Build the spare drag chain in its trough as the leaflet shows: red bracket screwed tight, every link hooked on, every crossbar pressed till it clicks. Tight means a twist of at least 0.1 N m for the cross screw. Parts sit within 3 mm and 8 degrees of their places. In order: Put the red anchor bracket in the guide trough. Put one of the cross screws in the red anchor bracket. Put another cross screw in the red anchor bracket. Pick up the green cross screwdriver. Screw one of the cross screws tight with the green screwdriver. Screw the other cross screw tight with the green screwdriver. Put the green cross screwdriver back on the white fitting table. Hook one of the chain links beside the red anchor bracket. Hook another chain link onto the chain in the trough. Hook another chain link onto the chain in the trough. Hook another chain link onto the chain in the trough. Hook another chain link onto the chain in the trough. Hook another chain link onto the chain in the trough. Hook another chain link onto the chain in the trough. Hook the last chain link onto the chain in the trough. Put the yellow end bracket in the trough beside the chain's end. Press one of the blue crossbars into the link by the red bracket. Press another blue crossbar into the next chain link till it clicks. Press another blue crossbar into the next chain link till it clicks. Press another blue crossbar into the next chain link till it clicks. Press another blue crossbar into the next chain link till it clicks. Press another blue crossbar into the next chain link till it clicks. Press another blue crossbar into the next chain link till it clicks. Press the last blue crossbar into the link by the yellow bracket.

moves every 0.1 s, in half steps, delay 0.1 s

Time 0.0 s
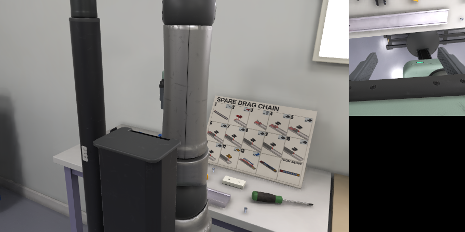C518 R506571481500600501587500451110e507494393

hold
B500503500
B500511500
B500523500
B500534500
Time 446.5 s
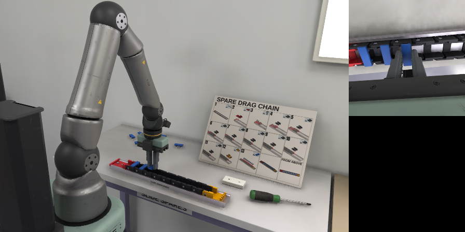C518 R483636503500600500586500449015e456501462

R501502498
hold
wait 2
R498500499
R499500497
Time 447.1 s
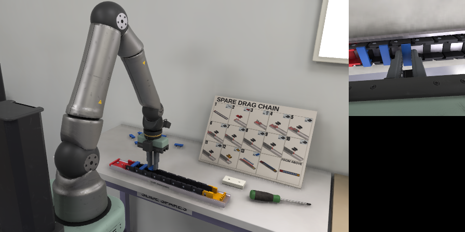C518 R483636502500600500586500449015e457501462

R500502496
hold
R500504500
R500506500
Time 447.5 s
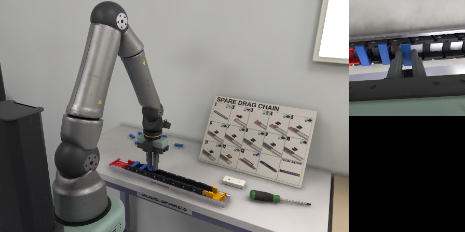C518 R483636502500600500586500449015e457501463

R500506500
R498504499
R498504499
R500506500
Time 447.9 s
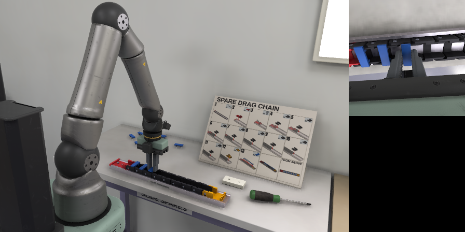C518 R483638502500600500586500450015e457502463

R502506501
R500506500
R500506500
R500506500
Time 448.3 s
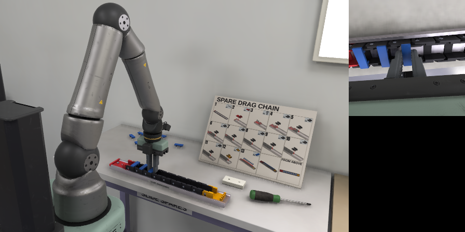C518 R483638502500600500586500449015e458502464

R500508500
R500510500
R500512500500500500500
R500514500
R500516500
R500518500
R502520501
hold
R502500501
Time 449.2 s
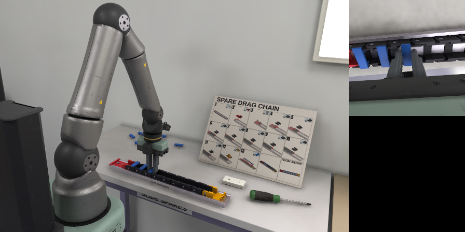C518 R483639502500600500586500449015e458502464

hold
R500502500
hold
hold
hold
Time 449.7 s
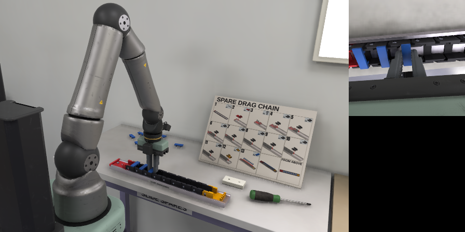C518 R483638502500600500586500450015e458502464

R500502500500500500514
R500502500500500500511
R500500500
hold
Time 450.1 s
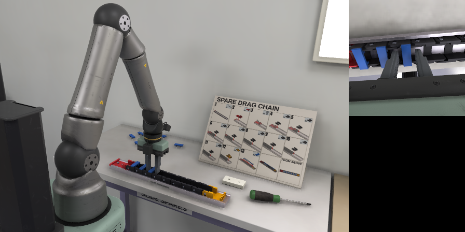C518 R483639502500600500586500450029e458502464

hold
hold
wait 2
R499492502
R496482507
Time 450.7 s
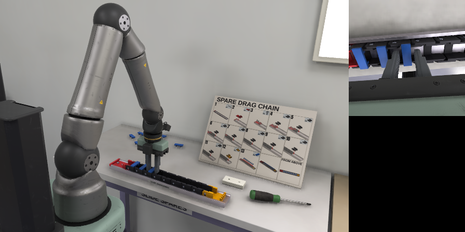C518 R483638502500600500586500450026e458502464

R491470525
R483464546500498500500
R478468568500492500500
R475478580500484500500
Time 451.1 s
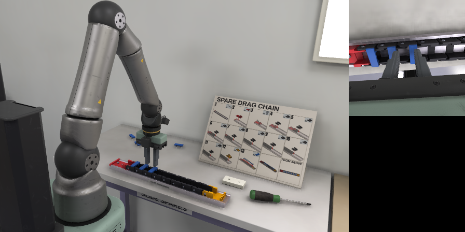C518 R480632509500600500587500451026e454501463

R474486582500474500500
R477492574500468500504
R482496565502468501500
R487498559502468501500
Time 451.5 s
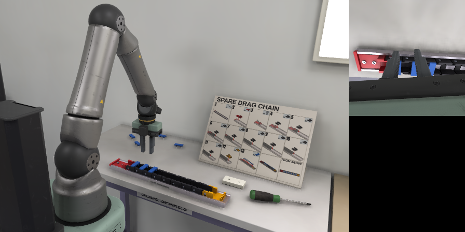C518 R475629528500600500596500472030e454504470

R487496555500466500500
R486496554500466500500
R482500552500468500500
R483504550500468500504
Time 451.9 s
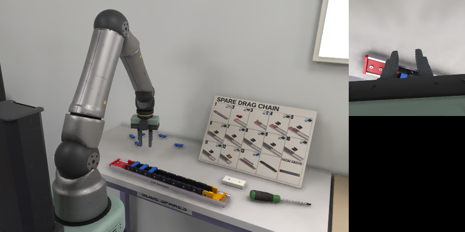C518 R472628539500600500600500494030e456507477

R483504550502466501500
R487502552502466501500
R485502556500468500500
R483506559500468500500
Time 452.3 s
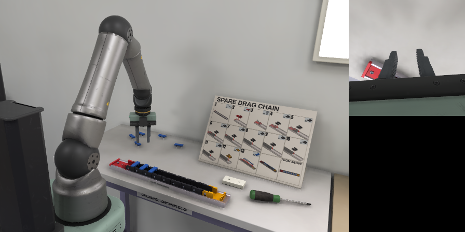C518 R469629550499600500598501520034e458512484

R483506559501468498500
R480504560501468498500
R478506568502466501500
R480510576502470501500
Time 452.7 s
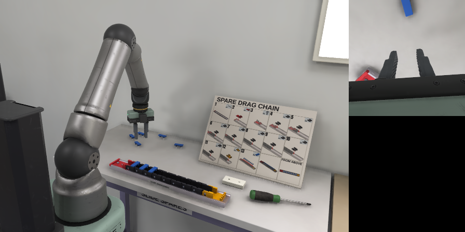C518 R464630566499600500588500547034e459519493

R480516572500480500500
R478518563500488500500
R487516539
R496512516
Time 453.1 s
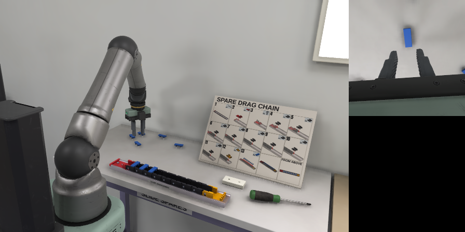C518 R460633579499600500583501556034e458528502

R500506504
R501504503
R500504500
hold
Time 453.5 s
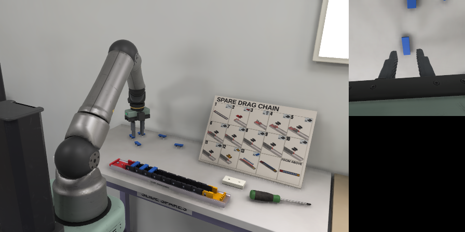C518 R460635580499600500583500556034e458529503

R500502500
hold
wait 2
R498506499500500500497
R497514496500500500492
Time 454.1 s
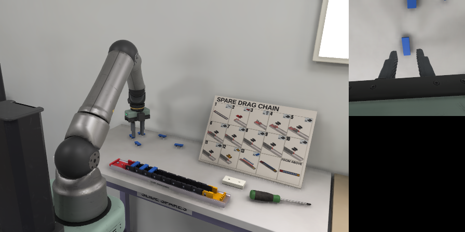C518 R460635580499600500583500556031e458529503

R497524496
R499530497500498500500
R501534498
R501530498
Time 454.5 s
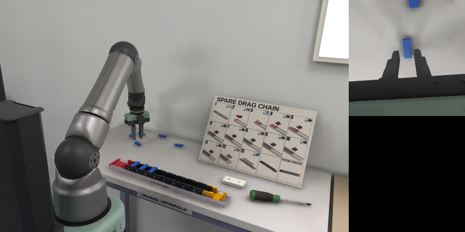C518 R460641579499600500582500557026e459532505

R500522500
R499514502
R499508502
hold
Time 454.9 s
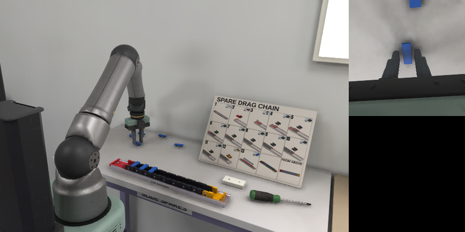C518 R460645579499600500582500557026e459534506

R500502500
R500502500
R500502500
hold
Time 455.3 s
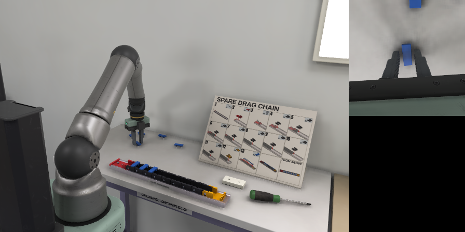C518 R460646579499600500582500557026e459534506

hold
R500500500500500500474
hold
hold
hold
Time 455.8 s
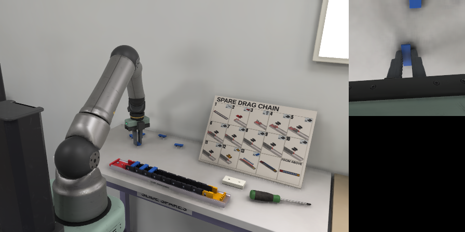C518 R460646579499600500582500557015e459534506

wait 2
R501490498
R501478494
R506462481
R515452465500504500500
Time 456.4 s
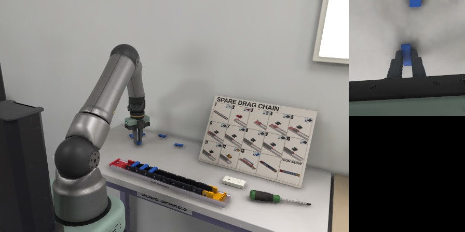C518 R460642578499600500582500557015e459530503

R526452446500514500500
R533462434500522500500
R531474428499530502500
R526480430497534501500
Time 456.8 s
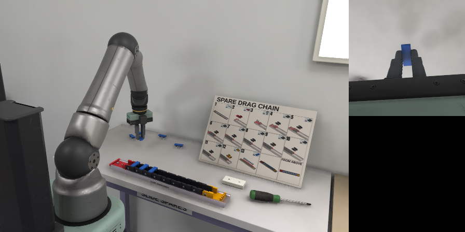C518 R466632564499600501590500543015e460519492

R525488431498534499500
R523492435500532500500
R526496434500532500500
R525498436500534500500
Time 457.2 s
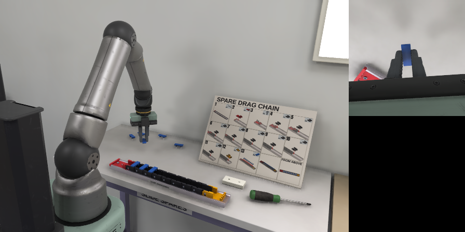C518 R471630550500600501598500522015e459511482

R525498436498534499500
R522498437497534501500
R524500438499534502500
R525502439500534500500
